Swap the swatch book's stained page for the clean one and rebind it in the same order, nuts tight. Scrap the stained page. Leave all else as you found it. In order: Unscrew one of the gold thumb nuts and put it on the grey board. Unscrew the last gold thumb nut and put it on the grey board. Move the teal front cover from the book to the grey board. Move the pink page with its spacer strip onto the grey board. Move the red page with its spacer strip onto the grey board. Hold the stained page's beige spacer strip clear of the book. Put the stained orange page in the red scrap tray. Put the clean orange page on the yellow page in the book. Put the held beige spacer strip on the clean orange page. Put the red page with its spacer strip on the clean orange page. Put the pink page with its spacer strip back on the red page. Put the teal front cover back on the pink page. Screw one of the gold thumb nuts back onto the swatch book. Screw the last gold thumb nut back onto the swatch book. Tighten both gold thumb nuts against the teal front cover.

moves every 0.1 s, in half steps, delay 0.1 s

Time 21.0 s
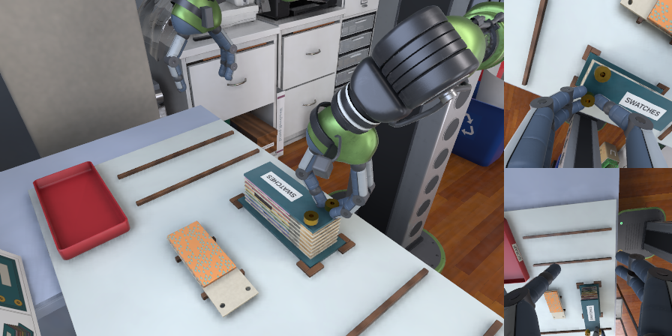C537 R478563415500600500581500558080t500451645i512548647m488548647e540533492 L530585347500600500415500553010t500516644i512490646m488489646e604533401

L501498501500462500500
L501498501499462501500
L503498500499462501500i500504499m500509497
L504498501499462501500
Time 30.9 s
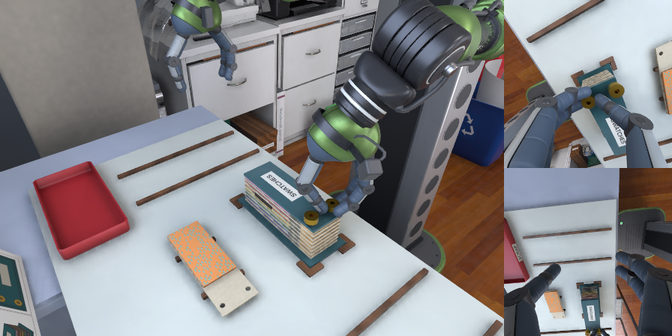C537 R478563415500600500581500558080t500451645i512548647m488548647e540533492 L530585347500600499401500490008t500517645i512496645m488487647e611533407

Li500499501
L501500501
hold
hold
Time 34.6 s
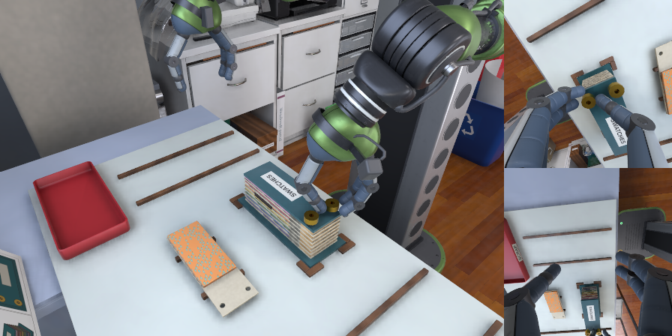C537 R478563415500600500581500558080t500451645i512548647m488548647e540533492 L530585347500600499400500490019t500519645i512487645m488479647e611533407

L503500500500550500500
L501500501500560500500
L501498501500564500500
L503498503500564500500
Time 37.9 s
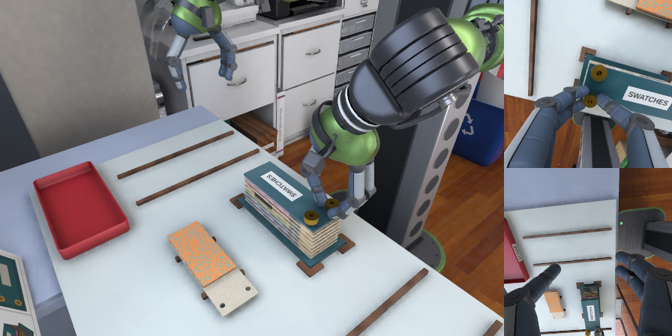C537 R478563415500600500581500558080t500451645i512548647m488548647e540533492 L530585347500600499428500570011t500520646i512493647m488490647e602533399

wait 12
L501498501500484500500
L501498501500456500500
L501498501500432500500
L501498501500418500500
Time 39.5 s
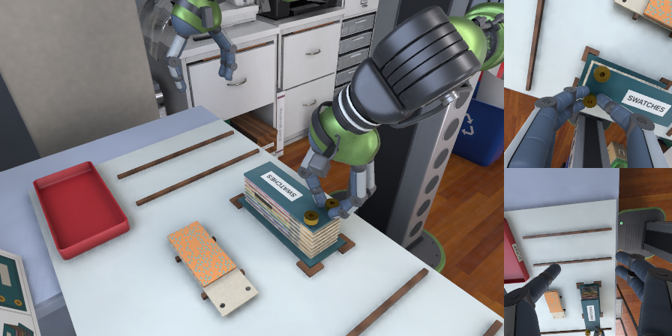C537 R478563415500600500581500558080t500451645i512548647m488548647e540533492 L530585347500600499418500558010t500519646i512493646m488490647e603533400

L501498499500412500500
L501498499499408501500
L503498500499416501500t500491497i500503499m500508497
L501498501499446501500t500491497m500511496
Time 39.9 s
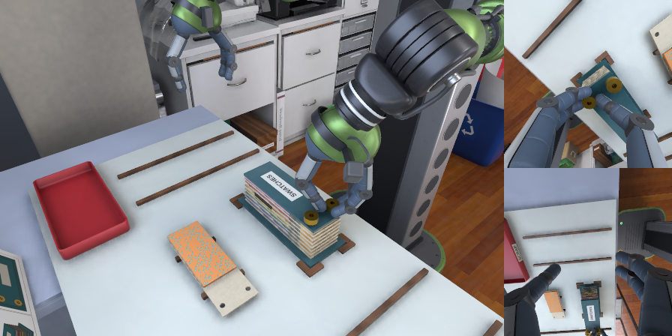C537 R478563415500600500581500558080t500451645i512548647m488548647e540533492 L530585346501600500400501507008t500518645i512497645m488488647e608533405

L500498503499474501500t500491497m500512495
Lm500513495
Lm500514494
hold
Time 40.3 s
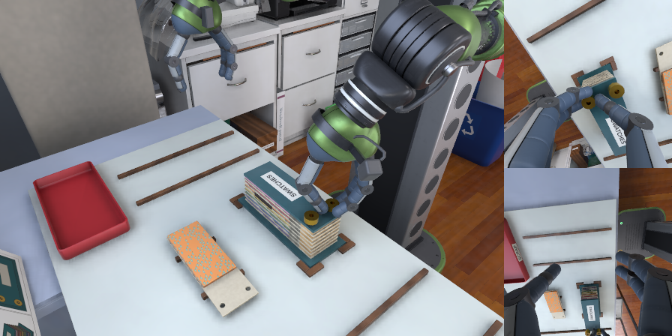C537 R478563415500600500581500558080t500451645i512548647m488548647e540533492 L530585347500600499401500490008t500517645i512498645m488487648e611533407

hold
L501498501
hold
L501496501
Li500499500
hold
L501494501
hold
L501500501
L501500501
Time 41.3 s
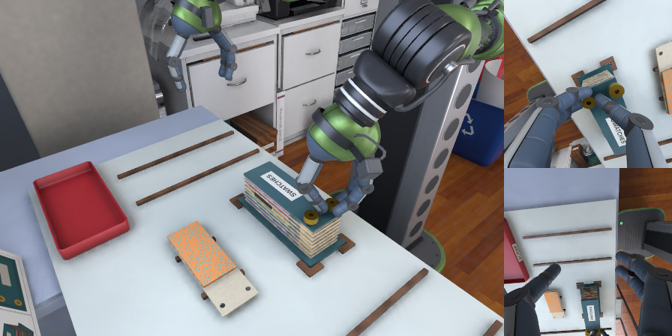C537 R478563415500600500581500558080t500451645i512548647m488548647e540533492 L530584347500600499400500490008t500518645i512497645m488487648e611533407

hold
hold
Li500499501m500515493
hold
hold
hold
hold
Li500504498m500510496
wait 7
Lt500494498i500502499m500507498
Lt500499500i500501500m500502500
Lt500501500i500499500m500499500
Lt500502500i500497500m500498500
L501500501t500503500i500496500m500497500
Lt500504500i500495500m500496499
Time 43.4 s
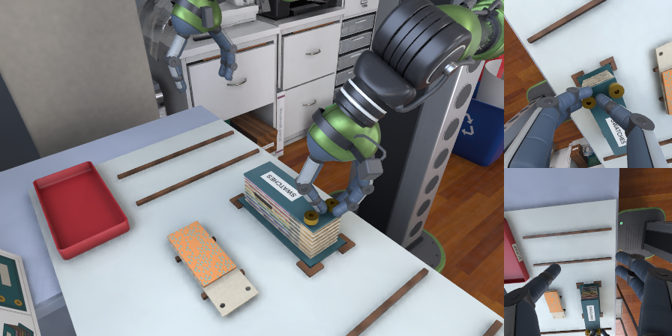C537 R478563415500600500581500558080t500451645i512548647m488548647e540533492 L530584346500600499401500490011t500520645i512497645m488485648e611533407

hold
Lt500499500i500496501
Lt500496499i500497500m500499500
Li500499500
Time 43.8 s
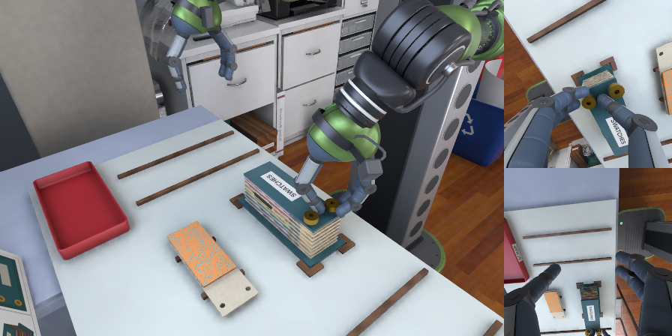C537 R478563415500600500581500558080t500451645i512548647m488548647e540533492 L530585347500600499401500490017t500522645i512492645m488482647e611533407

Lt500498500i500494501m500499500
Li500492501
hold
hold
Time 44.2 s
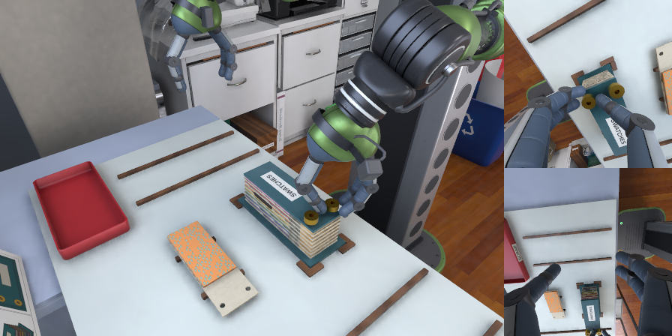C537 R478563415500600500581500558080t500451645i512548647m488548647e540533492 L530585347500600499401500490018t500519645i512486646m488481647e611533407

hold
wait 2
L501498501500506500500
L501498501500526500500
L501498501500546500500
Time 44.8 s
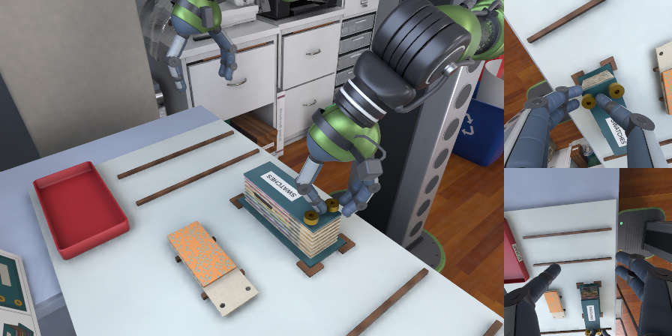C537 R478563415500600500581500558080t500451645i512548647m488548647e540533492 L530585347500600499400500491020t500519645i512484646m488481647e611533407

L501500501500558500500
L501500501500562500500
L503498503500562500500
L503498503500564500500
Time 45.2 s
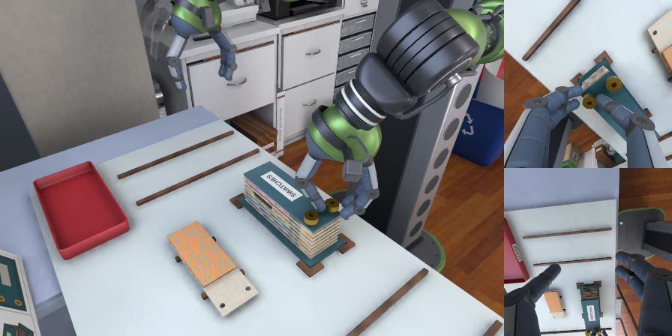C537 R478563415500600500581500558080t500451645i512548647m488548647e540533492 L530585346500600499402500522020t500520646i512484646m488481647e608533405

L503498503500564500500
L503498503501562499500
L503498500501556499500
L503498500501536499500t500497499
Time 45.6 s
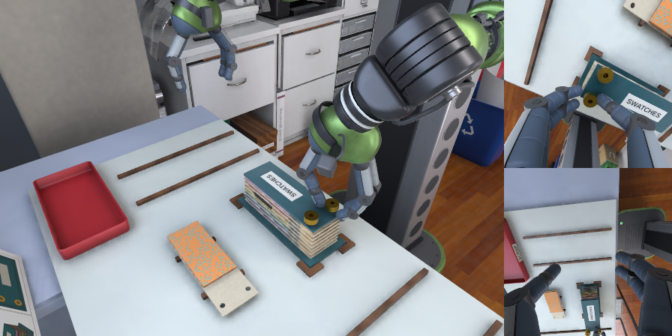C537 R478563415500600500581500558080t500451645i512548647m488548647e540533492 L530585347500600499418501558021t500521646i512484646m488481647e604533401

hold
hold
Lt500496499
L503500500
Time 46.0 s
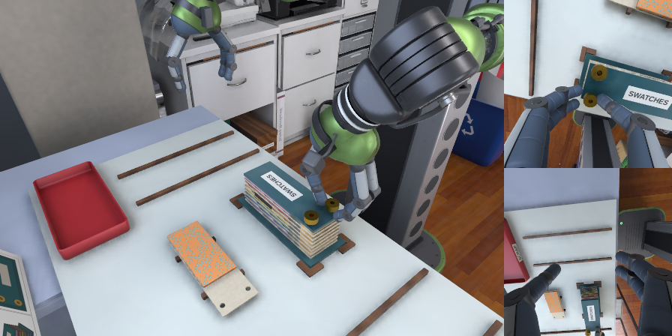C537 R478563415500600500581500558080t500451645i512548647m488548647e540533492 L530585347500600499429501570021t500521646i512484646m488481647e602533398

hold
Lt500496498
Lt500495498
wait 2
Lt500499500i500503501m500506500
Lt500501500
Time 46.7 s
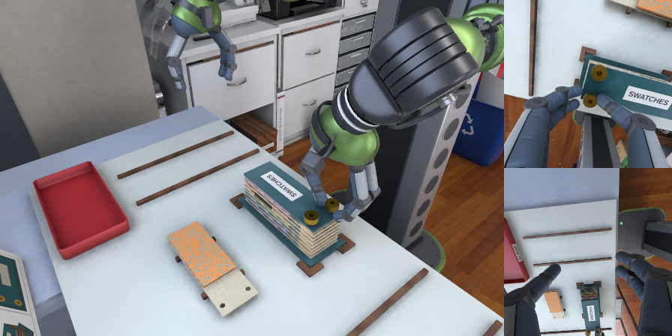C537 R478563415500600500581500558080t500451645i512548647m488548647e540533492 L530585347500600499429501570021t500520645i512484646m488481647e601533398

L501498501i500504500m500506499
Li500505500m500506500
Li500505500m500506500
Li500505500m500505500
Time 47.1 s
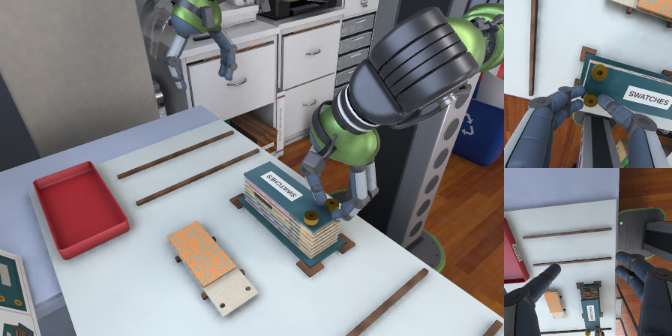C537 R478563415500600500581500558080t500451645i512548647m488548647e540533492 L530585347500600499428501570017t500522645i512488646m488487647e601533398

Li500505500m500506500
Li500505500m500501499
Lt500497499i500501499m500503498
Lt500494498i500503498m500505497
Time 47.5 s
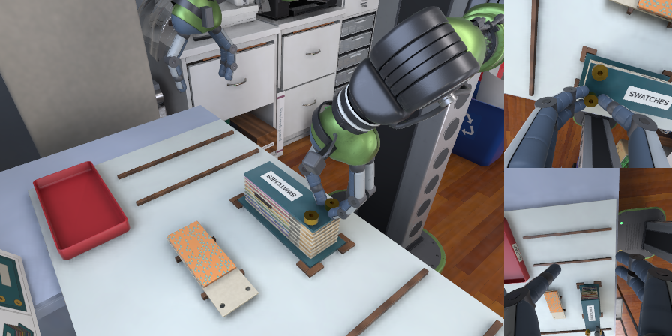C537 R478563415500600500581500558080t500451645i512548647m488548647e540533492 L530585347500600499428501570013t500522645i512493647m488491647e601533398

Lt500493498i500504498m500506498
Li500504498m500506498
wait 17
L501498501500492500500
L501498501500464500500
L501498501499436501500
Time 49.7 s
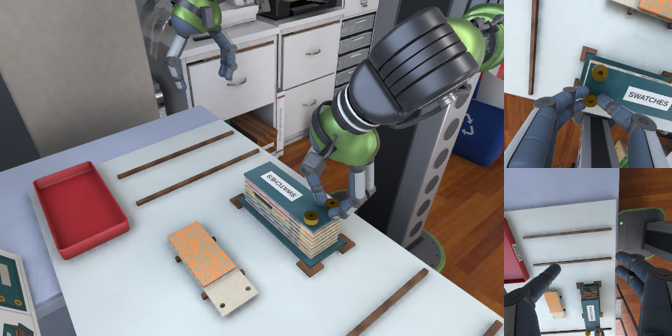C537 R478563415500600500581500558080t500451645i512548647m488548647e540533492 L530585347500600499426501567012t500521645i512493646m488491647e602533398

L501498501499418501500
L501498501499412501500
L501498501499408501500
L501498501499412501500t500494498i500501499m500508497
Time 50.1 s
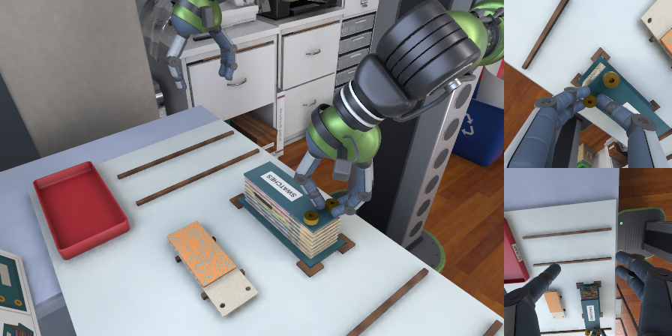C537 R478563415500600500581500558080t500451645i512548647m488548647e540533492 L530585347501600499403501524011t500520645i512495645m488490647e607533404

L501498501499438501500t500493498m500510496
Lt500493498i500501500m500512495
hold
Lm500513494
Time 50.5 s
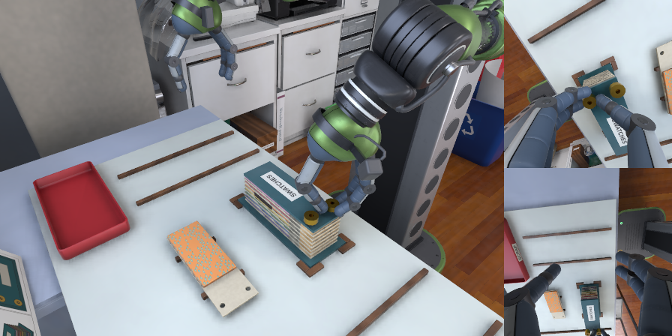C537 R478563415500600500581500558080t500451645i512548647m488548647e540533492 L531585347501600499400501490010t500519645i512496645m488489648e611533407

hold
Lm500514494
L501498501
hold
L501496501
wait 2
L500494503t500492497m500515494
hold
L501498501
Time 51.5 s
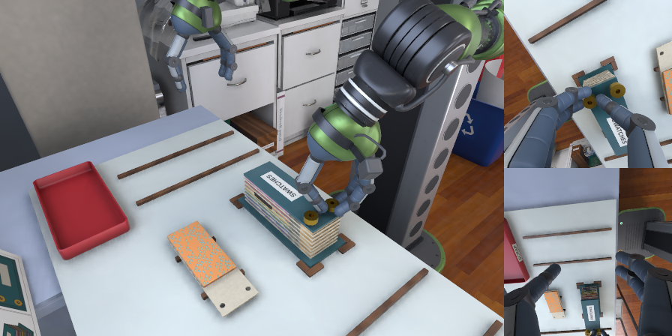C537 R478563415500600500581500558080t500451645i512548647m488548647e540533492 L531584347501600499400501490009t500519645i512496645m488489647e611533407

hold
hold
Li500499501
hold
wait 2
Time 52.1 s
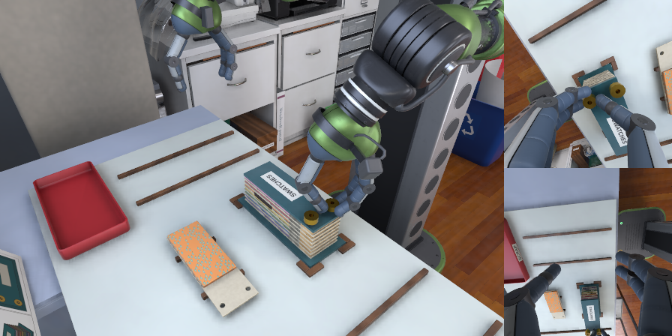C537 R478563415500600500581500558080t500451645i512548647m488548647e540533492 L531584347501600499400501491009t500519645i512497645m488489648e611533407

hold
hold
Li500504498m500511496
hold
hold
hold
L501498501
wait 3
Lt500495498i500501499m500508497
Lt500499500i500501500m500502500
Lt500501500i500499500m500499500
Lt500502500i500497500m500498500
Lt500503500i500496500m500497499
Lt500503500m500497500
Lt500501500i500497500
L501500501t500498500
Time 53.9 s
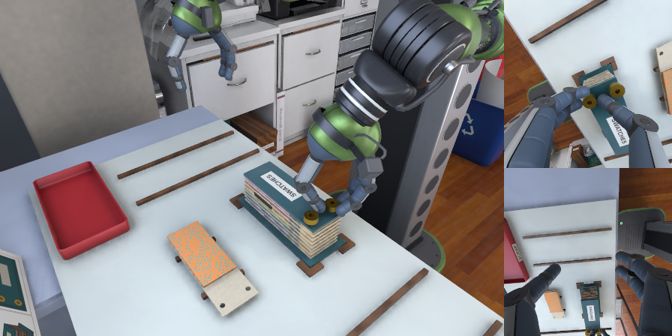C537 R478563415500600500581500558080t500451645i512548647m488548647e540533492 L531584347501600499400501490017t500523645i512493645m488485648e611533407

Lt500496500i500493501m500495499
Li500490501m500496499
Li500491501m500497499
hold
hold
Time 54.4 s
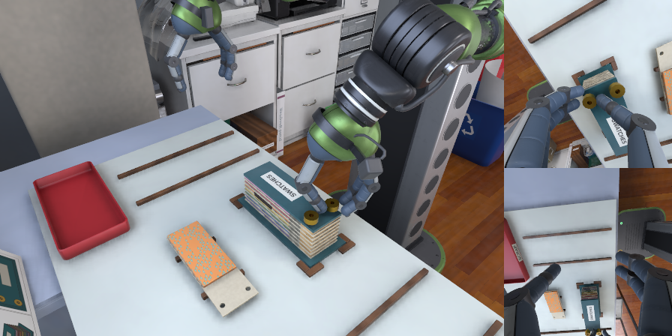C537 R478563415500600500581500558080t500451645i512548647m488548647e540533492 L530584347501600499400501490020t500520645i512485646m488481647e611533407

hold
Lt500499500
hold
Lt500498501
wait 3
Lt500498499
L501500501500514500500
L503500503500534500500
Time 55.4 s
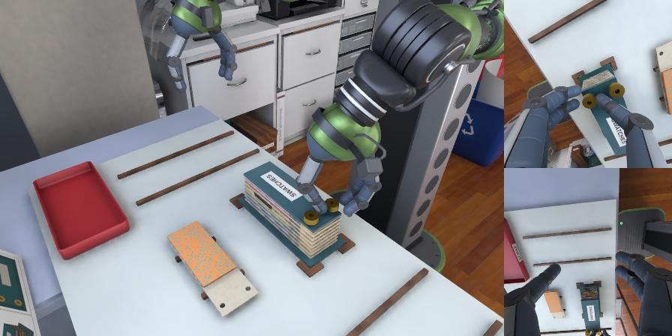C537 R478563415500600500581500558080t500451645i512548647m488548647e540533492 L530584347501600499400501491021t500519646i512482646m488481647e611533407

L503500503500548500500
L503498503500554500500t500498499
L501498501500556500500
L501498501500556500500
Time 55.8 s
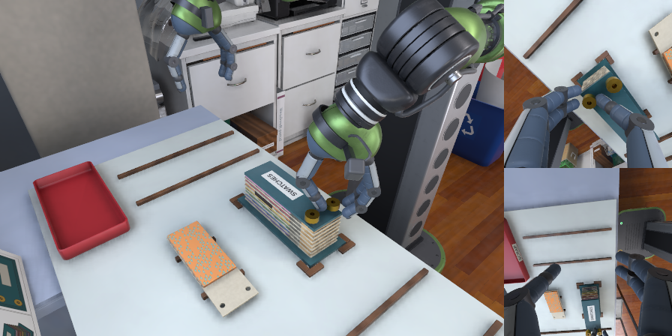C537 R478563415500600500581500558080t500451645i512548647m488548647e540533492 L531584347500600499402501519021t500519646i512482646m488481647e609533406

L501498501500544500500
Lt500499499
L503500503
hold
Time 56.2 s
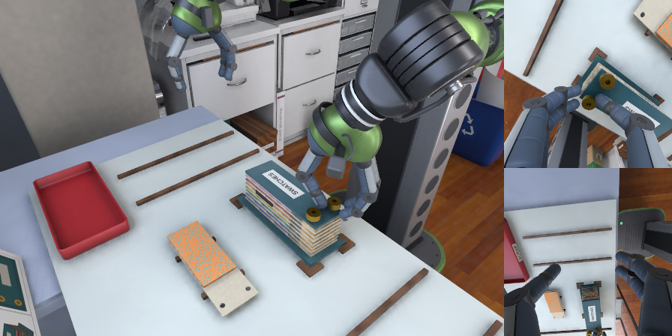C537 R478563415500600500581500558080t500451645i512548647m488548647e540533492 L530584347500600498409501541020t500519645i512482646m488481647e606533403

hold
L501498501
Lt500499500
L501498501
hold
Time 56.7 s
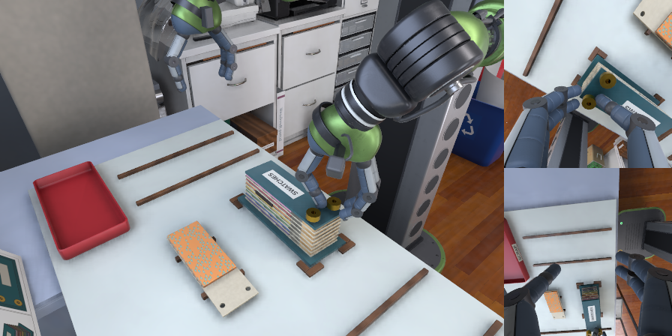C537 R478563415500600500581500558080t500451645i512548647m488548647e540533492 L530584347500600499409501541021t500520645i512482646m488481647e606533403

hold
Lt500501500i500504500m500506499
hold
Lm500505500
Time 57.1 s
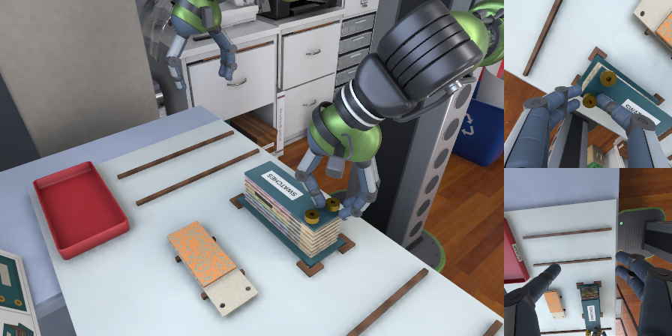C537 R478563415500600500581500558080t500451645i512548647m488548647e540533492 L530584347500600499409501541021t500521645i512484646m488483647e606533403

Li500504500m500504500
Li500504500m500504500
Lt500499500m500505500
Lt500499500i500504500m500505500
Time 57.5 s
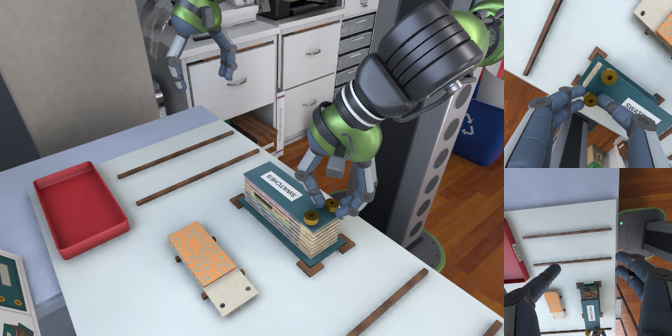C537 R478563415500600500581500558080t500451645i512548647m488548647e540533492 L530584347500600499409501541016t500522645i512488646m488488646e606533403

Lt500499500i500504500m500505500
Lm500505500
Li500504501m500500499
Li500504501
Lt500496499i500501499m500504498
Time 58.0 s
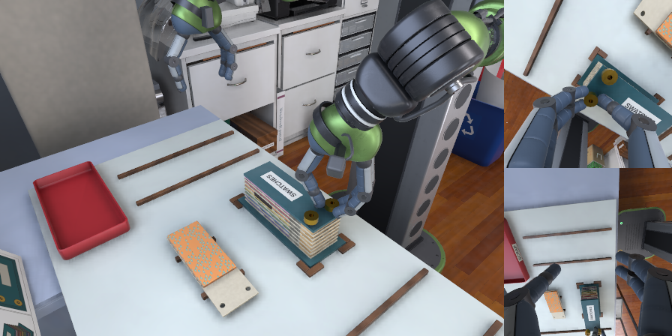C537 R478563415500600500581500558080t500451645i512548647m488548647e540533492 L531584347500600499409501541013t500522646i512492647m488491647e606533403

Lt500492497i500503497m500507498
hold
Lt500493498m500507498
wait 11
L501498501500494500500
L501498501500478500500
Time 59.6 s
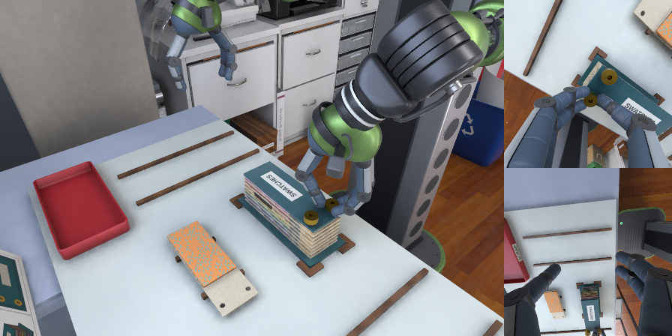C537 R478563415500600500581500558080t500451645i512548647m488548647e540533492 L530584347500600499409501541011t500521645i512494646m488492647e606533403

L501498501500460500500
L501498501500448500500
L501500501500444500500t500492498i500503499m500508497
L501500501499442501500t500491497i500503499m500510496
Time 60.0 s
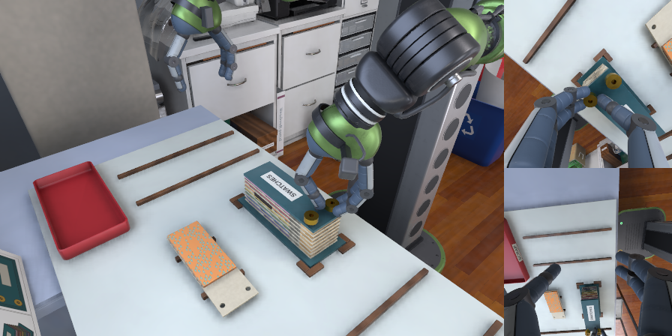C537 R478563415500600500581500558080t500451645i512548647m488548647e540533492 L531584347501600499402501518011t500521645i512495645m488491647e608533405

L500500503499448501500t500492498i500502500m500510496
L500498503499466501500t500492497m500512495
Lt500491497
Lt500492497i500501499m500514494
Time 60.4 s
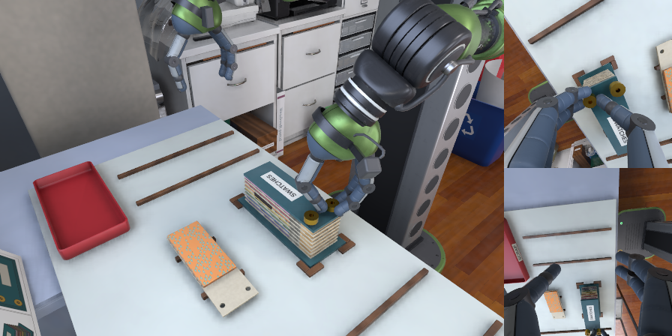C537 R479563415500600500581500558080t500451645i512548647m488548647e540533492 L531584347501600499400501491009t500519645i512496645m488490648e611533407

hold
hold
L501498501
hold
hold
L501496501
hold
L501494501
L501498501
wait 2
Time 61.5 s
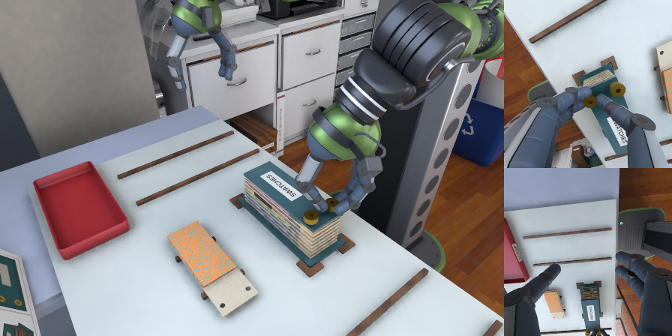C537 R478563415500600500581500558080t500451645i512548647m488548647e540533492 L531584347501600499400501491009t500519645i512496645m488490648e611533408

hold
hold
hold
Li500500501m500515493
hold
hold
Li500503498m500511496
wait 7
Lt500494498i500501499m500507497
Lt500499500i500501500m500502500
Lt500501500i500499500m500499500
Lt500503500i500498500m500498500
Lt500504500i500496500m500497500
hold
Lt500501500i500497500m500498500
